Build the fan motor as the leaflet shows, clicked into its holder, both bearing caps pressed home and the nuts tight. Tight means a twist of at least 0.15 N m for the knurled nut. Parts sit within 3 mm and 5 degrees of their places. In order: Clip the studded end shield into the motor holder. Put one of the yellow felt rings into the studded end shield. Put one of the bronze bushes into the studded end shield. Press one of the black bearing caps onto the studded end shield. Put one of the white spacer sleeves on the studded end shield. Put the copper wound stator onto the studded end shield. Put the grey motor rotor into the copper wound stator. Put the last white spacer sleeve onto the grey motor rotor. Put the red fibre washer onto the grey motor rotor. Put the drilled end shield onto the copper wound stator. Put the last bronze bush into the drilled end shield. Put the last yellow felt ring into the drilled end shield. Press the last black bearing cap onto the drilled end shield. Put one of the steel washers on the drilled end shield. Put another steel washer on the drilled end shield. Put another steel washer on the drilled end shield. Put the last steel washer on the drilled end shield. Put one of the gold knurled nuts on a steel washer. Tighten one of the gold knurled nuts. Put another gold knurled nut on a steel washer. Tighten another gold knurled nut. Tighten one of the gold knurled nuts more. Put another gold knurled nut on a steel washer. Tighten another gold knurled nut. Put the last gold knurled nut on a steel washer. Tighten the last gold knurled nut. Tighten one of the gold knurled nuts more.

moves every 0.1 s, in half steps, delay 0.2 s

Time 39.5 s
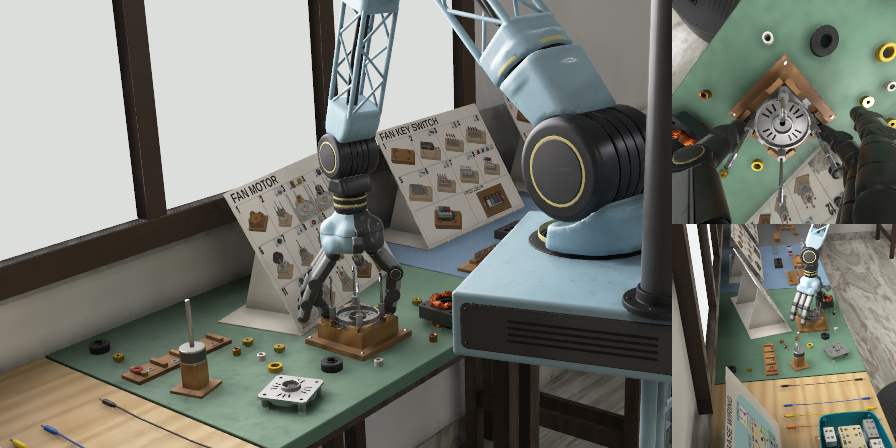C517 R500665669500600499400500494095t500437676i530595676m500556678r470595676e527490631

hold
R500510500
R500506500
R500502500
R500498500
R500496500e496496495
R500494500
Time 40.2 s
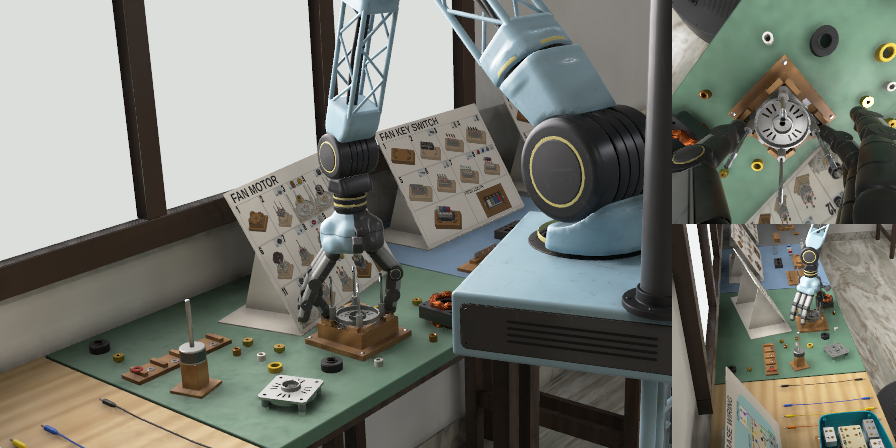C517 R500664669500600499400500494095t500437676i530595676m500556678r470595676e527489630

hold
hold
hold
R500494500
R500492500
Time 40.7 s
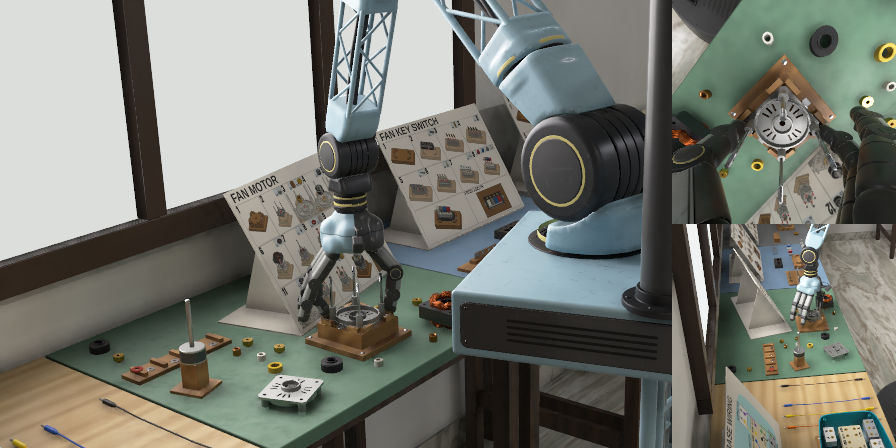C517 R500664669500600499400500494096t500437676i530595676m500556678r470595676e526489630

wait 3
R500496500t500516500m500475498
R500498500t500501500m500499500
Rt500499500m500501500
R500500500
Rt500500501
R500498500t500499500m500501500
R500486500t500496501i500502499m500505500r500502499
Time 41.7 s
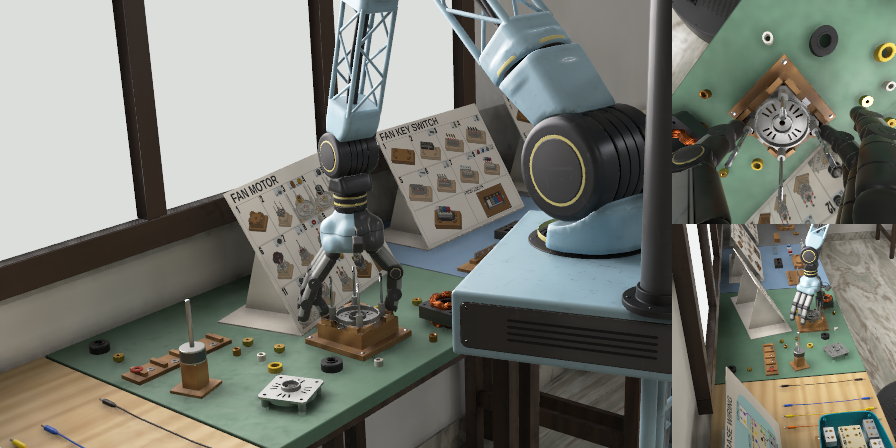C517 R500664669500600499400499494100t500434676i530595676m500558678r470595676e526489630

R501472497t500487500i500515491m500513500r500515492
R501456497t500485500i500519489m500514500r500520488
R500444500t500490499i500520488r500520487
R499436503t500497499i500516489m500504500r500515489
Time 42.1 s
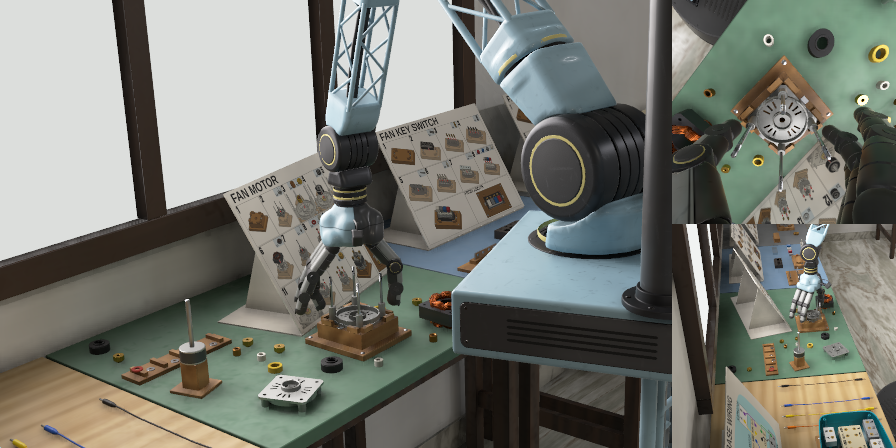C517 R500659668499600499400499494122t500424677i530607670m500569678r470607670e529485627

R500438500i500510492r500510492
R500450500t500502500r500506495
R500464500i500503497
R500482500t500502500
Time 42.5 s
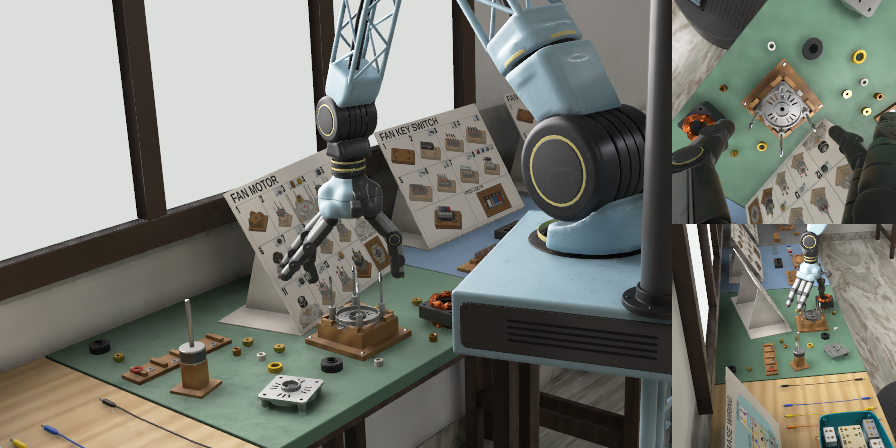C517 R500646668499600499400499494129t500421676i530622659m500573678r470623659e534478619

Rt500503500i500503497r500501499
Ri500504496
hold
R501500502500502500500i500503497m500499500
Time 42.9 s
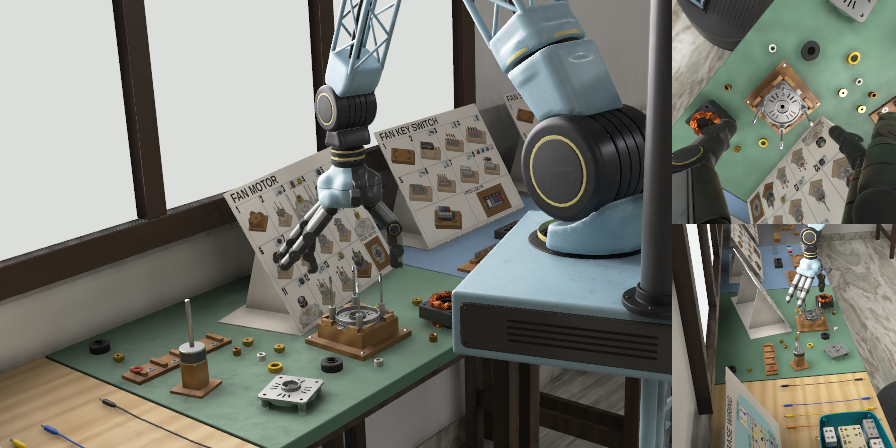C517 R500644668500600499400500494126t500424676i530622660m500573678r470624657e535477618

R502498505500508500500t500504500m500495500
R502498510500516500500t500507500m500492500
R504498514500524500500t500510500m500490500
R507500516500532500500t500509500m500489500
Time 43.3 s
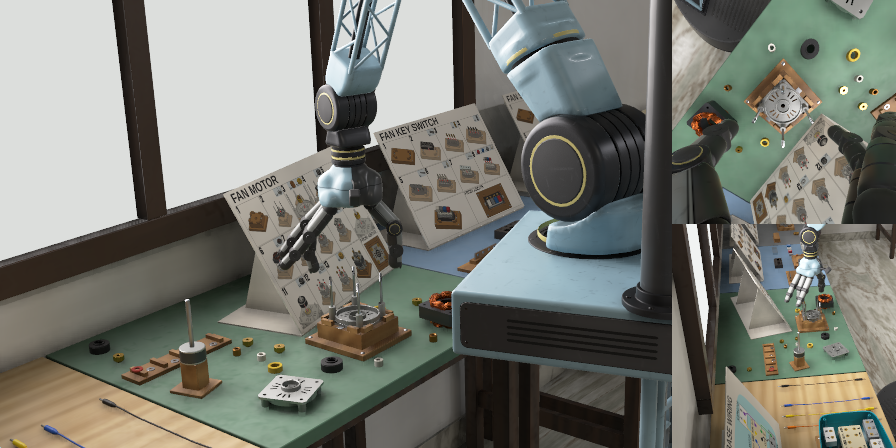C517 R501643670500600499400500501118t500428676i530621660m500569678r470624657e534477618

R508500518500536500500t500507500m500489500
R507498521500536500500t500506500m500489500
R507498521502536499500t500506500m500489500
R507498521502536499500t500508500m500489500
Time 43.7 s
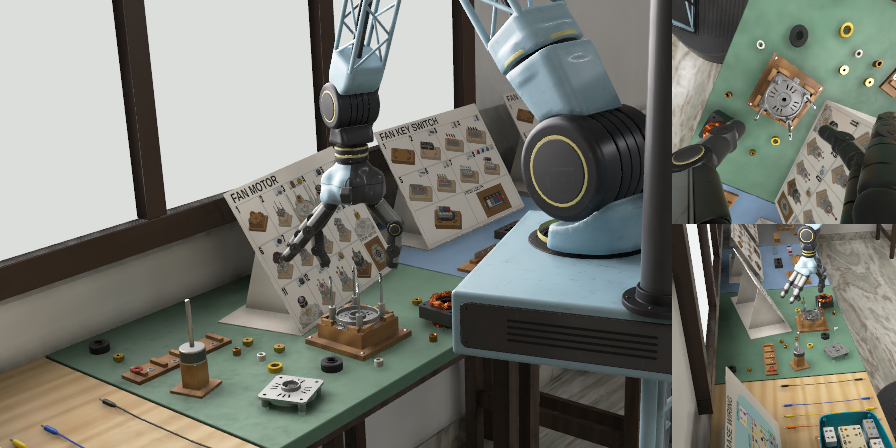C517 R502643674499600499403500526096t500436676i530621660m500555678r470624657e533478618

R506498519500534500500t500509500m500489500
R506500519500534500500t500509500m500489500
R509502520499536498500t500508500m500488500
R506502519499536498500t500509500m500490500
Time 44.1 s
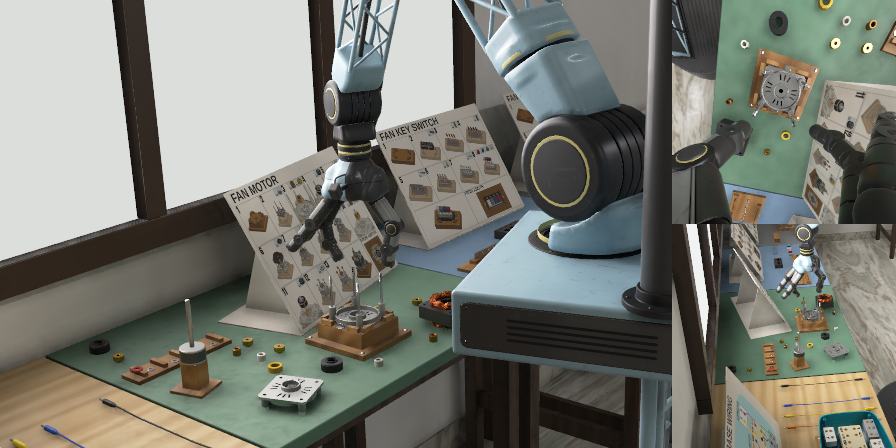C517 R504643678499600500414500551073t500445676i530621660m500542678r470624657e531479618

R507502521502536499500t500510500m500495500
R507502521502536499500t500511500m500497500
R507504521500534500500t500512500m500498500
R507506521500534500500t500502499m500495499
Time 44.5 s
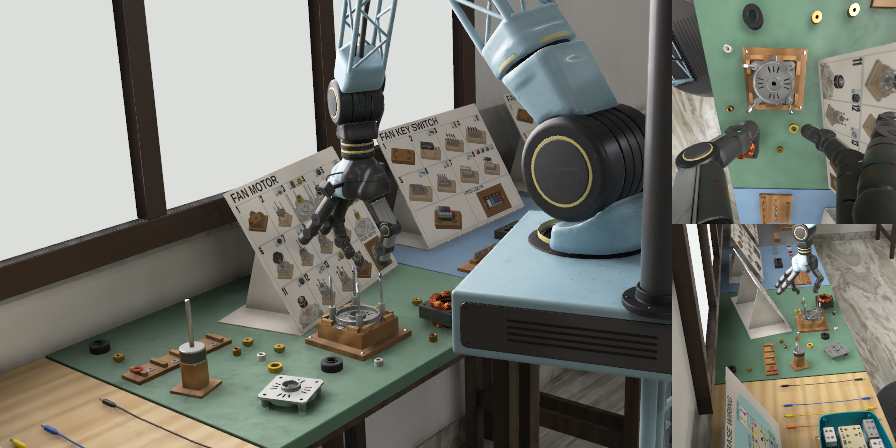C517 R505644682500600500431500572054t500456676i530621660m500533678r470624657e527481619

R507506521500534500500t500510497i500501499m500482495r500496504
R509506520500536500500t500503500i500504496m500501500r500501500
R509506520502536499500t500501500i500504496m500504501
R508508523502536499500t500501501m500509502r500501499
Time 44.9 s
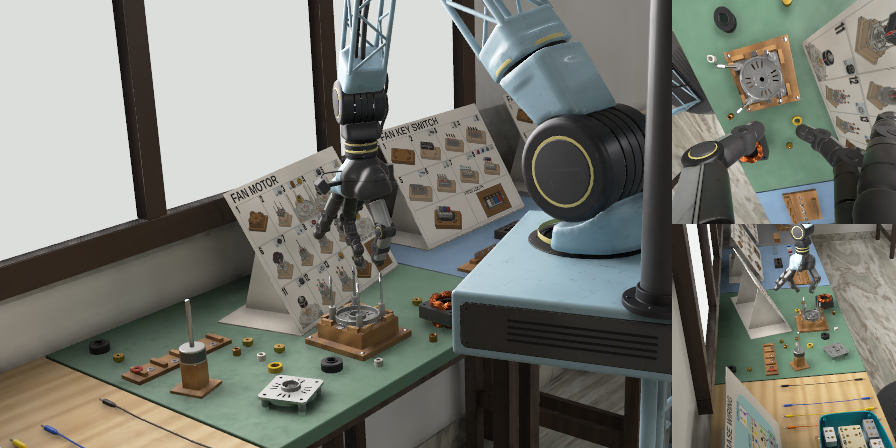C517 R507645687500600499453501588035t500465675i530620661m500523676r470624658e525483620

R507508521500536500500i500503497r500501499e480516505
R509510520500534500500t500502500e481516506
R506512519500534500500i500503497r500502498e484516507
R508514518500536500500i500503497e484518509
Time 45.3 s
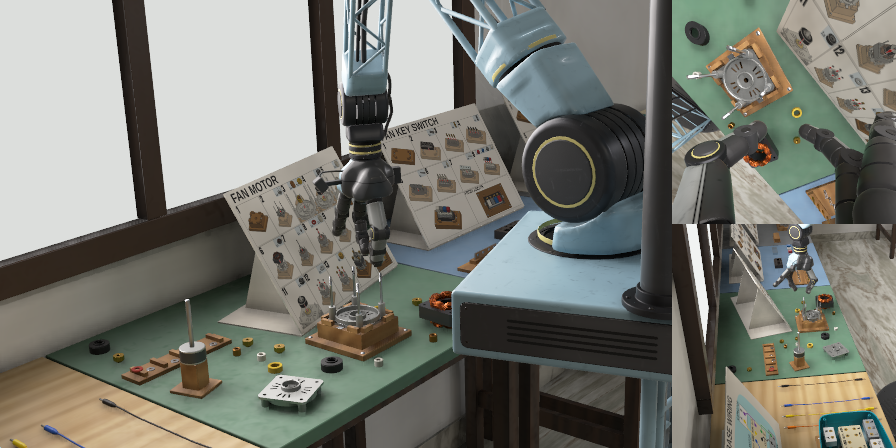C517 R509647692500600499478501597042t500465676i530619662m500531678r470623658e521486621

R508514518500536500500i500506494e484518507
R507514516502534499500i500507494
R505520515502534499500
R505528515501530502500i500505496
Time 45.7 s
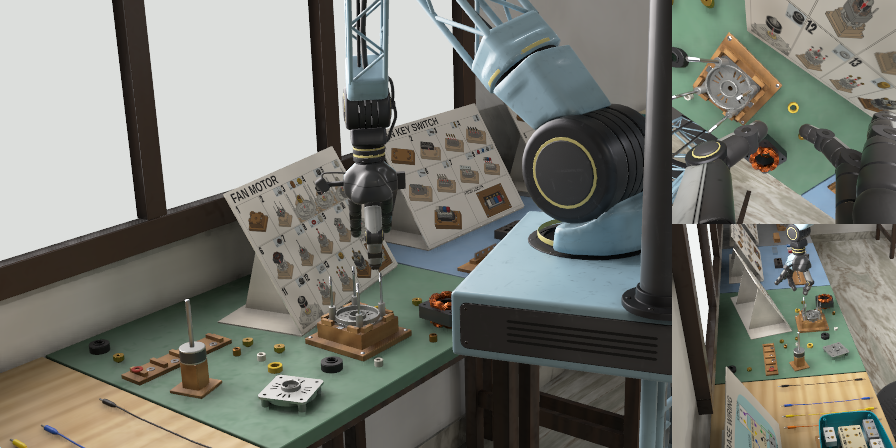C517 R510650695500600499505501600042t500466676i530619662m500531678r470623659e517491623

R507544515501520502500i500502498
R507556515500514500500i500501499
R505564511500510500500
R503564507502508499500
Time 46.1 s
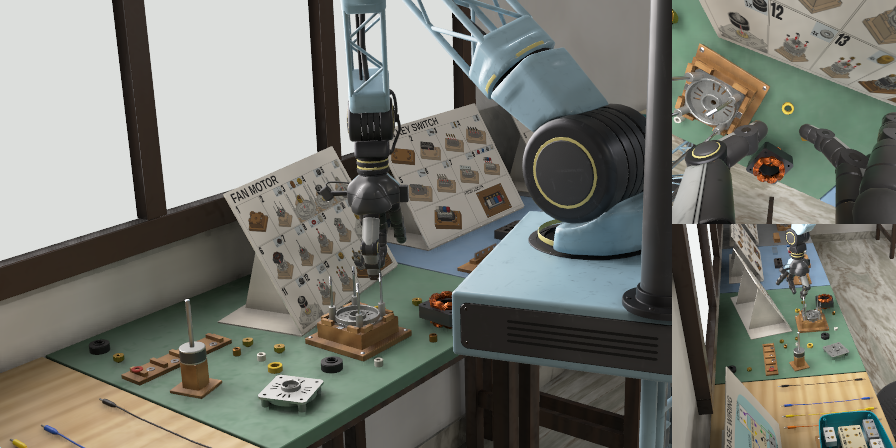C517 R512659699500600499522501598042t500466676i530624658m500531678r470623659e514497629

R502552504
R501538502501504502500
R503520501
R502506499
